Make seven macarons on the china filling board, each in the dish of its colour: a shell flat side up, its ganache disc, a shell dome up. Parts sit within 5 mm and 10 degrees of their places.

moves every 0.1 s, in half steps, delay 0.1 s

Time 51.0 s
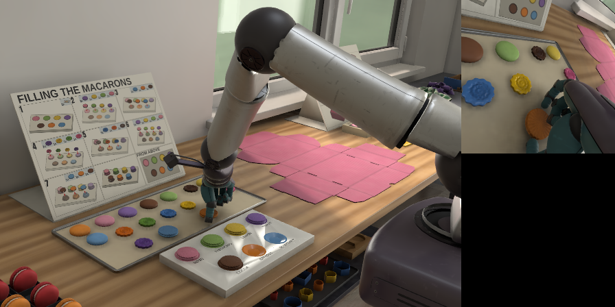C520 R496648547500600500500500600032t516515608i516579609m507544574r491540566l478539559e516531463

hold
Rt500504498i500494499
Rt500507500i500499500
Rt500502500i500499499m500500498r500501498l501501499
Rt501504499i501494499m499500500r499500500l501500500
Ri501494499
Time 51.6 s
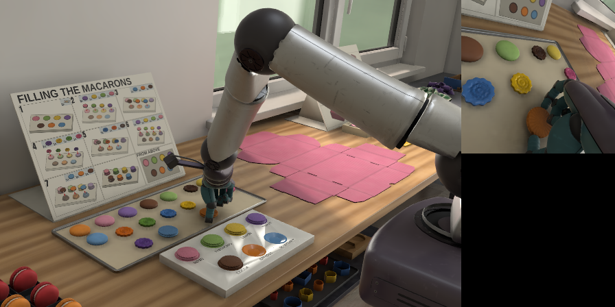C520 R496649547500600500500500600025t516519608i516575608m506544573r490540565l479539559e516531463

Rt500501499i500499500r500500501l500500501
Ri500499499m500500499r500500499l500500499
Rm501500497r500500497l500500498
Rt500502499i500497499l500500497
R503488499m500500497r500500497
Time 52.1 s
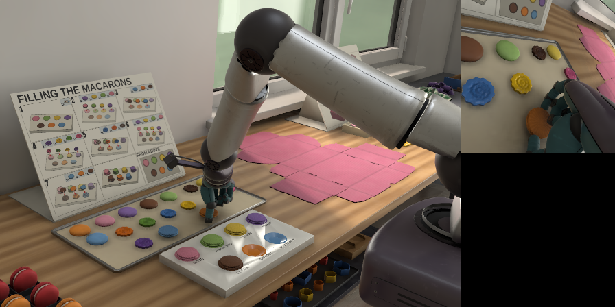C520 R496649547500600500500500600025t516519607i516574607m506544572r490540564l479539558e516531463

R505474496m500500497r500501498l500501498
R515458479r500501498
R526452458
R543458428
R556470406
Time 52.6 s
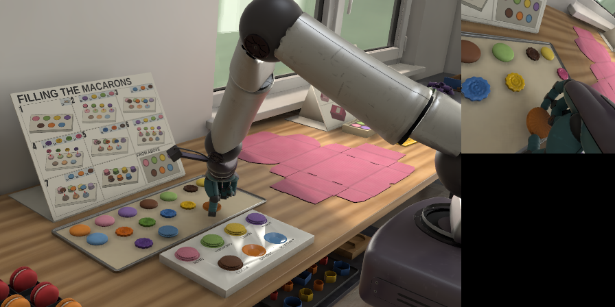C520 R499642543500600500500500600024t516520606i516574607m506544568r490541561l478540556e517525459

R566482390
R572490385
R572496385
R570500388
R562506400
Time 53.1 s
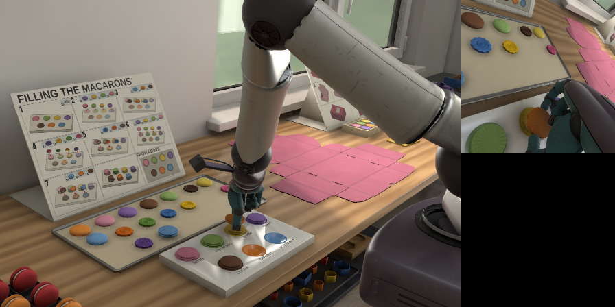C520 R513639519500600500500500600024t516520606i516574607m506544568r490541561l478540555e517518440

R555510416
R539518442
R524522465
R512518484
hold
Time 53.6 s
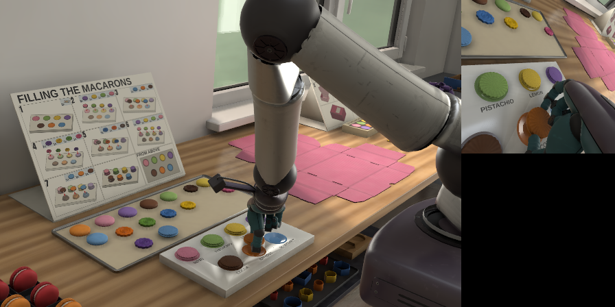C520 R521642505500600500500500600024t516520606i516574607m506544568r490541561l478540555e516519426

hold
hold
R500500500
R500504500
R499510497
R501512498
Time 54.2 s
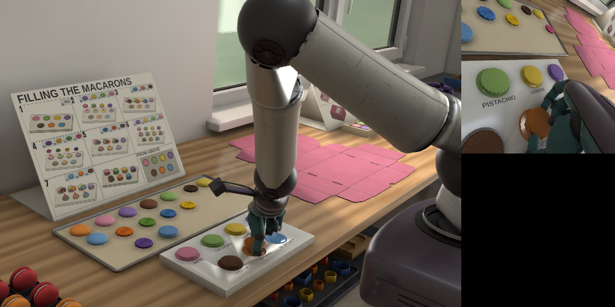C520 R522643504500600500500500600024t516520606i516574607m506544568r490541561l478540555e516520425

R501512498
R502510501
R502508501
hold
hold
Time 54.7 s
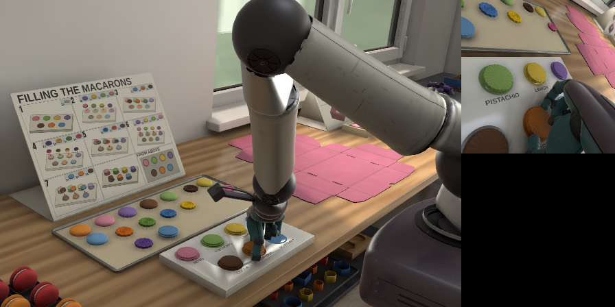C520 R521646504500600500500500600024t516520606i516574607m506544568r490541561l478540555e514523425

hold
Rt500501500i500499500
Rt500499500i500499500
Rt498498500i500502500
Rt499496502i499504500
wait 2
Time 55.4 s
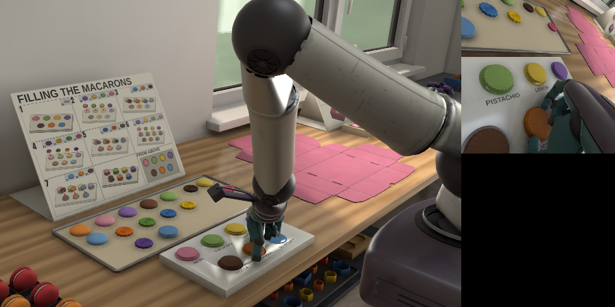C520 R521646504500600500500500600028t515517607i516577607m506544568r490541561l478540555e514523425

R503502499t501497501
Rt501497501
hold
Rt501497502
R503494499
R500480500t501496502
R487466506
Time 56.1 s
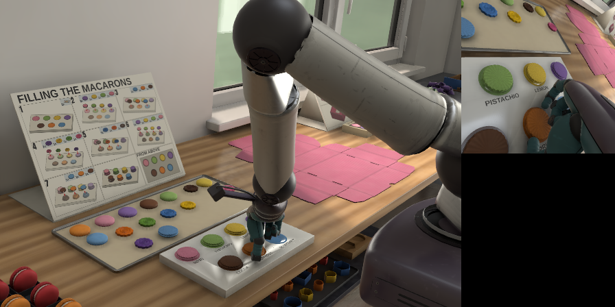C520 R521645504500600500500500600031t516515609i516578607m506544568r490541561l478540555e515522425

R462456516t500500499i500501501m500500502r500500501l500500501
R431458528t499502499m500500504r500500502l500500502
R403470539m500500504r500499503
R384482546m500500503r500499503l500500502
R376490548m500500502r500500502e488516538
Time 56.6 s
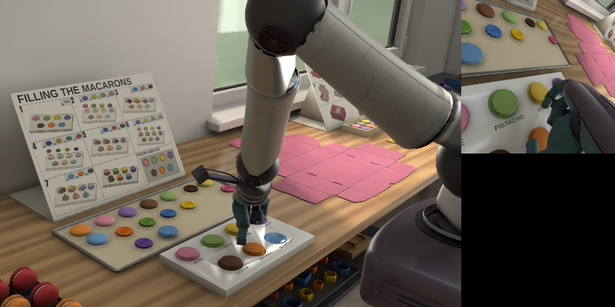C520 R511638508500600500500500600031t516515608i516579608m506543572r490540563l478540557e518517426

R375498549r500500502l501500501e482526543
R377502550e479536548
R386512547501500503500r500500501
R404526537l500499501
R435536525
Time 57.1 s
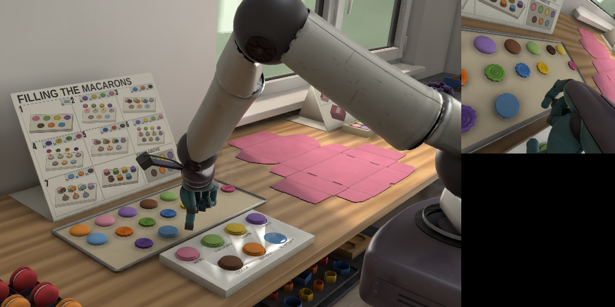C520 R484638518500600500500500600031t516515608i516579608m506543574r490540566l479540559e514523435

R465540514
R487530506
R499516502
hold
hold
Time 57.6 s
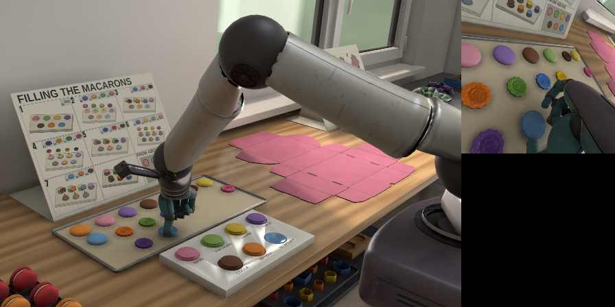C520 R475645522500600500500500600031t516515608i516579608m506543574r490540566l478539559e510531439

hold
R503502502
R504506500
R503508499
R503508499
R503510499
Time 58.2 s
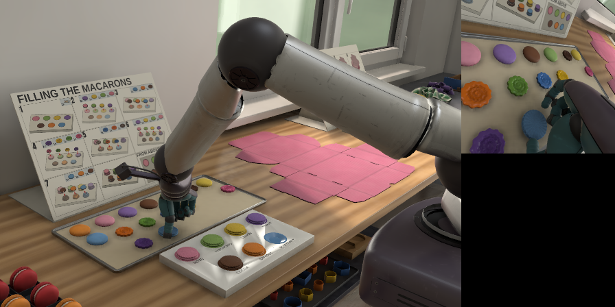C520 R475646522500600500500500600031t516515608i516579608m506543574r490540566l478539559e510532439

R503510499
R503510499
R500506500
R502504501
hold
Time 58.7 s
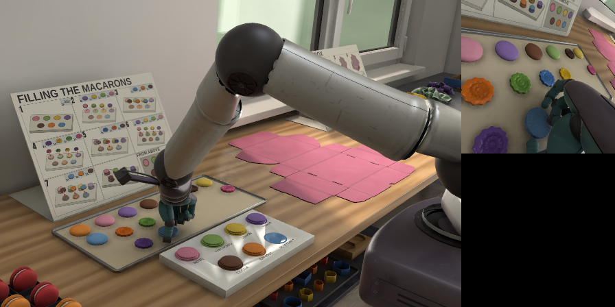C520 R475648521500600500500500600031t516515608i516579608m506543574r490540566l478539559e509534439

hold
R503500499
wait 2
Rt501511498i501489499
Rt500501500i500498500r500500499
Rt500501499i500498499m500500497r500500497l501501498
